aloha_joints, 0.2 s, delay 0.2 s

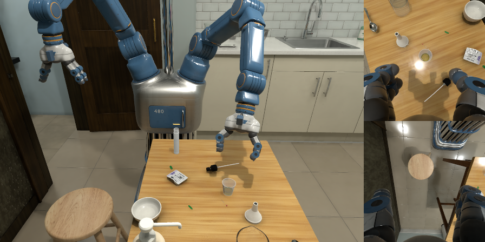R joints -3 16 -19 95 -15 65 -100, 443 -344 305, 0 0 -100, 0 100 0, 115, tips 0 -72 116, 15 70 117, -15 70 117. L joints 17 44 4 89 -6 17 56, 625 261 131, 48 -19 -86, -33 -94 2, 84, tips 0 54 116, 15 -52 117, -15 -52 117. Torso joints 148. Camera 1264 104 579, -88 -2 -48, -3 100 0
[0.291, 0.767, 0.061, 1.558, -0.106, 0.300, 0.984, 0.73, 0.000, 0.054, 0.116, 0.015, -0.052, 0.117, -0.015, -0.052, 0.117, -0.049, 0.280, -0.336, 1.660, -0.269, 1.136, -1.737, 1.00, 0.000, -0.072, 0.116, 0.015, 0.070, 0.117, -0.015, 0.070, 0.117, 0.148]

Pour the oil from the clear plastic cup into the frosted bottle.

[0.439, 0.875, 0.224, 1.527, -0.120, 0.178, 0.831, 0.60, 0.000, 0.047, 0.116, 0.015, -0.044, 0.117, -0.015, -0.044, 0.117, 0.016, 0.276, -0.353, 1.627, -0.257, 1.145, -1.828, 1.00, 0.000, -0.072, 0.116, 0.015, 0.070, 0.117, -0.015, 0.070, 0.117, 0.148]
